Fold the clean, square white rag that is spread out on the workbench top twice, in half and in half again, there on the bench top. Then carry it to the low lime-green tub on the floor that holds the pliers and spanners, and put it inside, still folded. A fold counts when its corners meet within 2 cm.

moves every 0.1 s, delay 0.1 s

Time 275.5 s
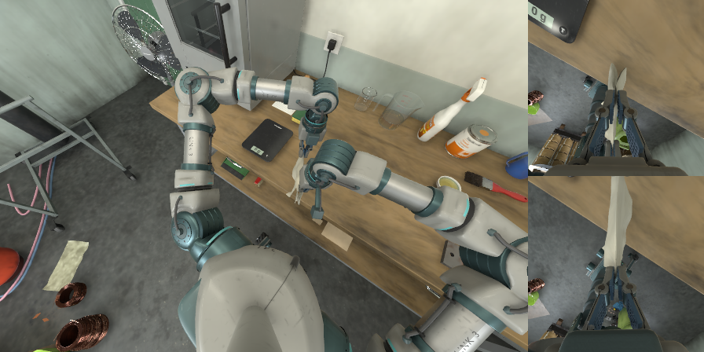C562 R531627308493599516600507500003e600577253 L533627341496600493600503493004e456576352

R491499488499491504500 L475498490501487506500
R494500491499495502500 L477498491501488506500
R496500494499497501500 L481498492500490505500
L490499495
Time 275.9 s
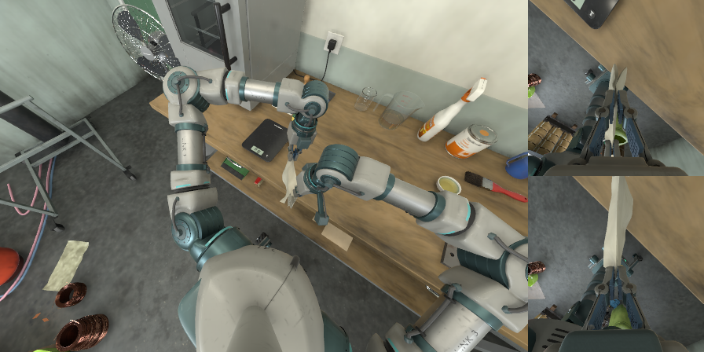C562 R527627304485598514598513515003e602581253 L523626337490599492599511510004e450575352

L497499498500498501500
hold
hold
hold
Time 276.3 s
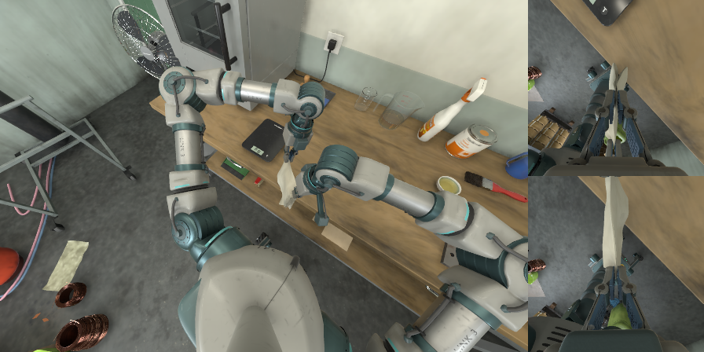C562 R527627303484598513598514516003e602581253 L521626336488599491598513515004e449575351

hold
hold
hold
hold
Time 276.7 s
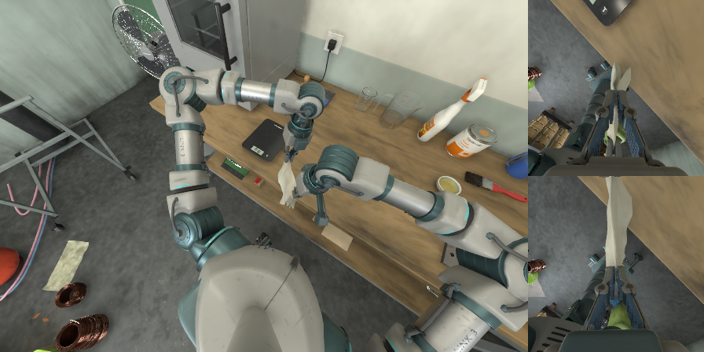C562 R527627303484598513598514516003e602581253 L521626336488599491598513515004e449575351

hold
hold
hold
hold
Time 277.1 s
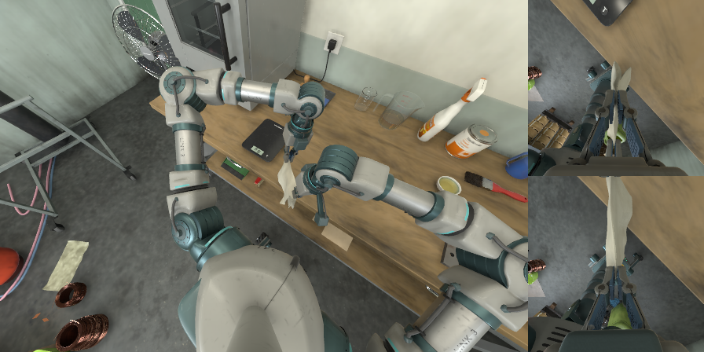C562 R527627303484598513598514516003e602581253 L521627336488599491598513515004e449575351

hold
hold
hold
hold
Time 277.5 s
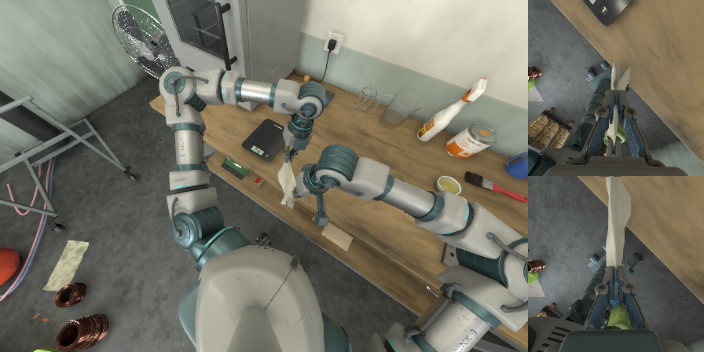C562 R527627303484598513598514516003e602581253 L521627336488599491598513515004e449575351

hold
hold
hold
hold
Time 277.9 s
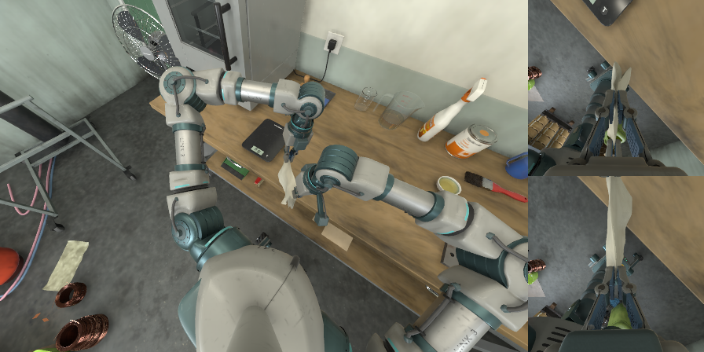C562 R527627303484598513598514516003e602581253 L521627336488599491598513515004e449575351

hold
hold
hold
hold
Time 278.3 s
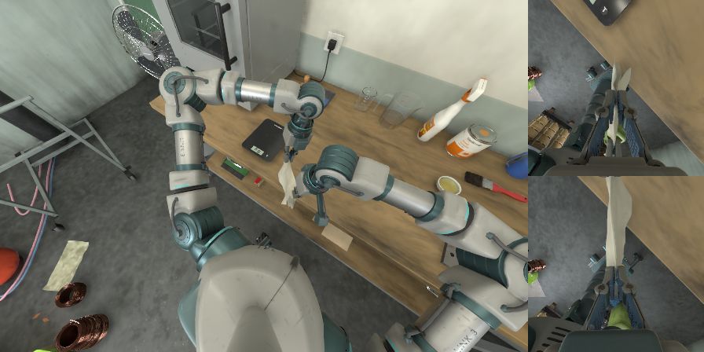C562 R527627303484598513598514516003e602581253 L521627336488599491598513515004e449575351

hold
hold
hold
hold
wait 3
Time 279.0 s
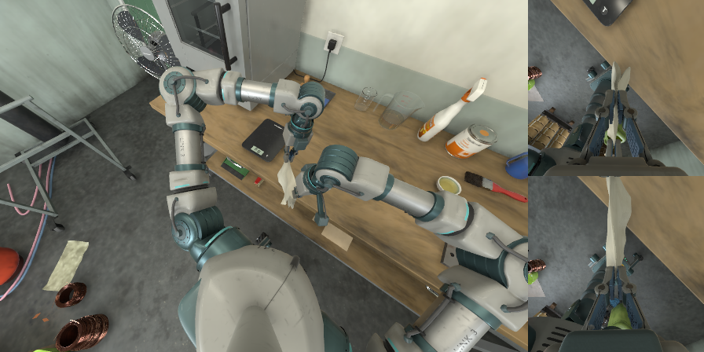C562 R527627303484598513598514516003e602581253 L521627336488599491598513515004e449575351

hold
hold
hold
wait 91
R506507499499500504500 L507506498500500505500
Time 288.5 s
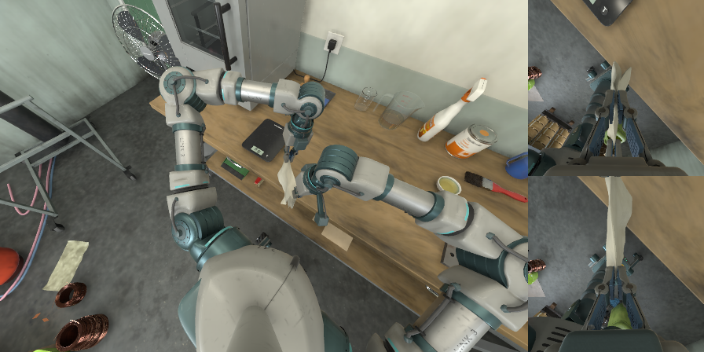C562 R527627303484598513598514516003e602581253 L521627336488599491598513515004e449575351

R512515501499499509500 L515515498499500509500
R521519503499499511500 L522519499499500511500
R527519503498500511500 L526520499499500510500e544502499
R529517503498500509500 L528518499499500509500
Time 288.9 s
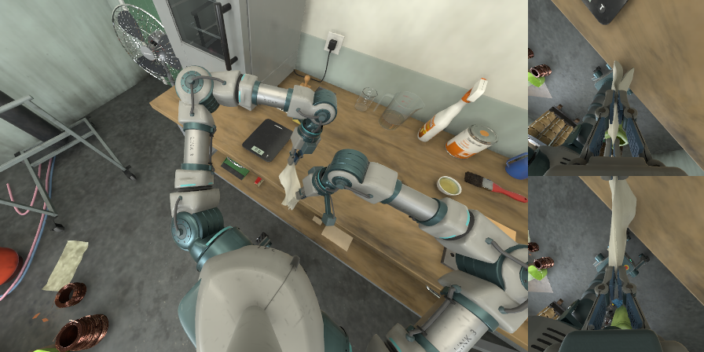C562 R532633304474596511596524516003e609590250 L527632336477597490596524515004e461575352

R529514503499500508500 L530516501500500507500
R529513503499500507500 L530515504500500506500
R529514504499500506500 L529515505499500506500
R529515505499500506500e510518486 L530514504499500506500
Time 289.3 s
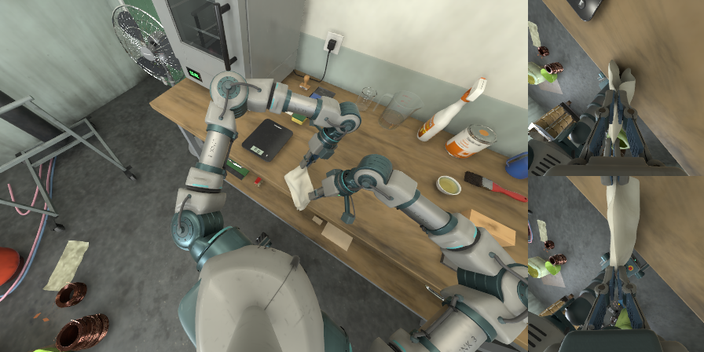C562 R544640307461592509592537515003e617602242 L539640338465593488592537515004e480578350

R530515505500501505500 L530513502500500504500
R530516503 L529514502
R530517502500500499500 L528516503
R530518503 L527518504501500498500
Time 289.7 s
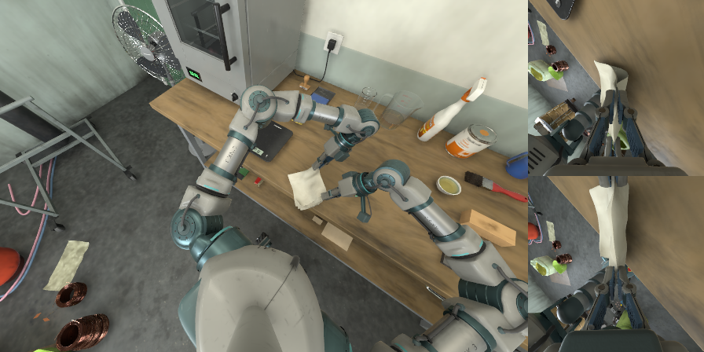C562 R557648309455589508589544515003e621610235 L552647340458590486589543514004e496584346

R529519503500500498500 L527519505
R528518504 L528518504501500498500
R527517505501500498500 L528516503
R527515505 L527515504501500497500
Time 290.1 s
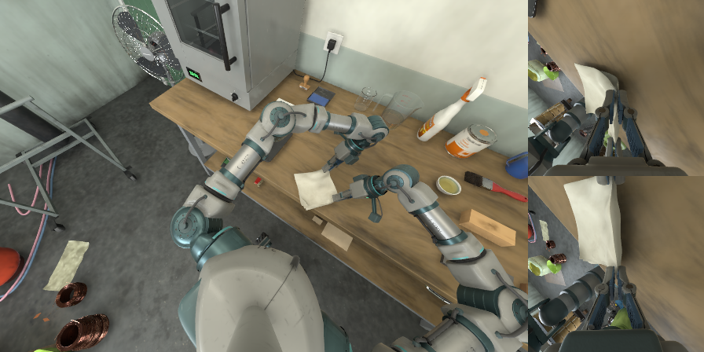C562 R571657311456590508589542515003e623615232 L565656342459590487589542514004e509592341

R527513504500500498500 L525514505
R522510503 L522511504501500498500
R516507502501500498500 L517508502501501498500
R508503501 L509503501
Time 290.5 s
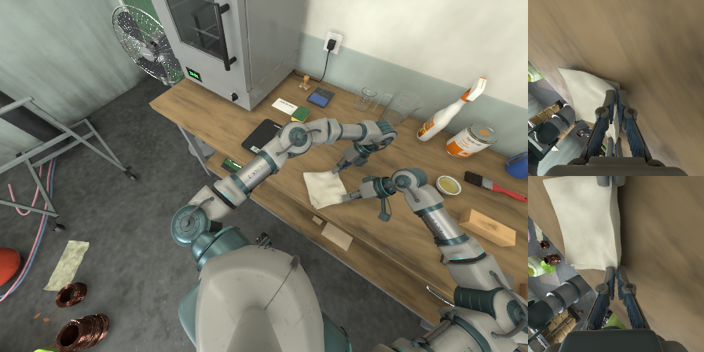C562 R582663313458590508590540515003e623618230 L577663344461591487590540515004e520602332

R501500500 L501499500501500499500
hold
hold
hold
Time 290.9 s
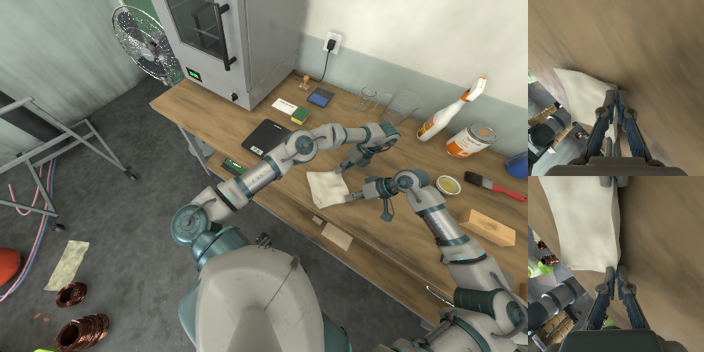C562 R585664314459591509591539516003e623618230 L580664344462592488591539514004e523604329

hold
R504498495500501499500 L502499495500500499500
R509497490500501497500 L507500490500500497500
R511497487500500497500e504495490 L510499487500500496500
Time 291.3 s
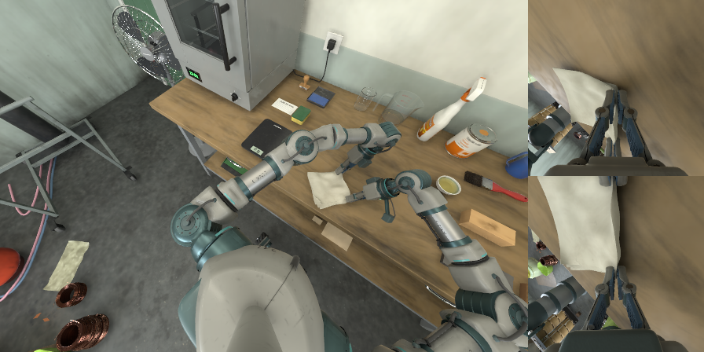C562 R586664312460591509591538515003e624618229 L581664343464592488591538514004e524604328

R512498486500500497500e504494490 L511498487500500496500
R511497487500500496500 L510498488500500496500
R509497488 L508499488500500497500
R504498493500500498500 L503499492
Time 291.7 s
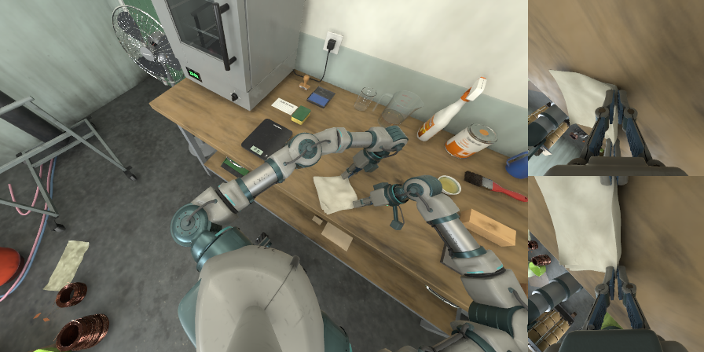C562 R591663306465593510593533515003e626615223 L586664338469594488593533514004e525604326

hold
L497498500500500499500
hold
hold
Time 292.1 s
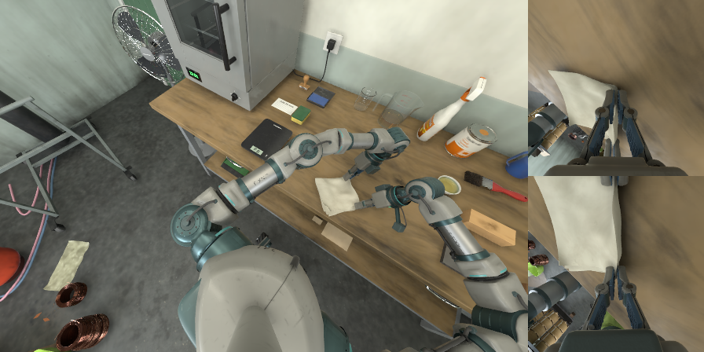C562 R592663305466593510593533515003e626615222 L587664337470595488594532514004e526604326

L497499499
hold
hold
hold
R493491498500500499500 L491492498500499499500
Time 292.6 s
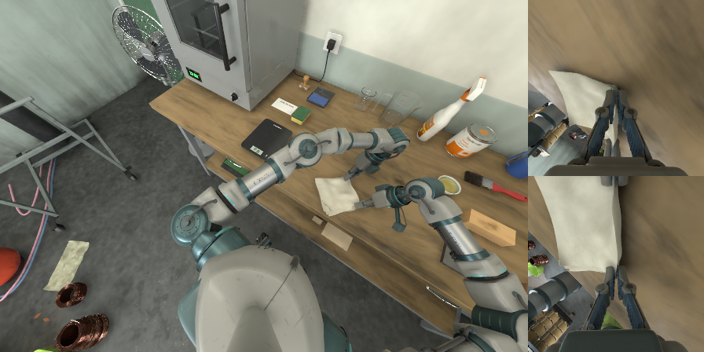C562 R592663305466593510593533515003e626615222 L587664337470595488594532514004e525604326

R487484496500499498500 L484484496501499498500
R481477495501499497500 L476476495501498497500
R476472494501498497500 L471473494500498497500
R473469493500498497500 L468470492500498497500
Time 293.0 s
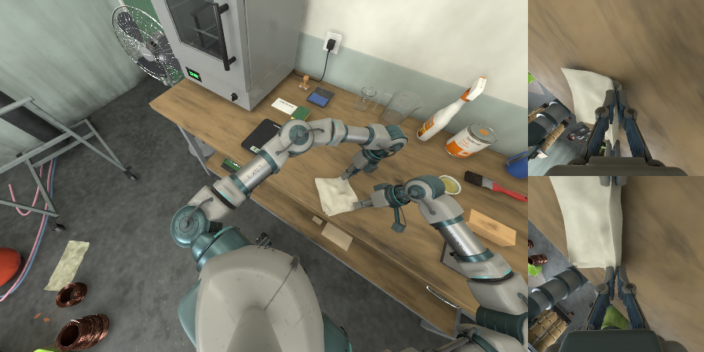C562 R588658304468594510594530516003e626612222 L582659335473596489594529516004e517596334

R471469493500498496500 L468470490500498497500e467472516
R471467492501497495500 L469469489500496497500
R471467490501495495500 L469469488500495496500
R473471489501494495500e494479508 L468469486501495495500
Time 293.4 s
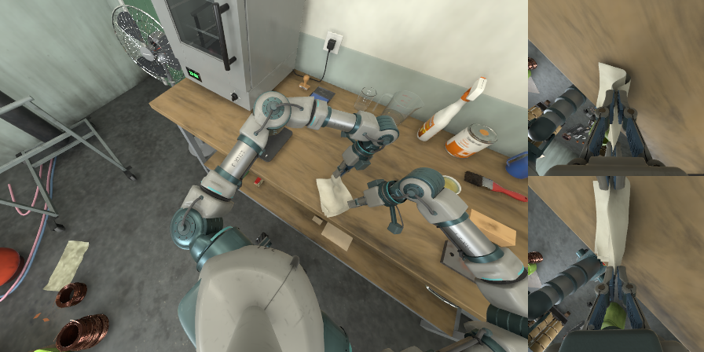C562 R576644301474596511595523520003e625604224 L569646331479597489595523520004e501582342

R475475489501494495500 L466471485501494495500
R474476489501494495500 L466472485501493495500
R472475488501493495500 L467473486501493495500
R469480486501490496500 L466478484501492496500
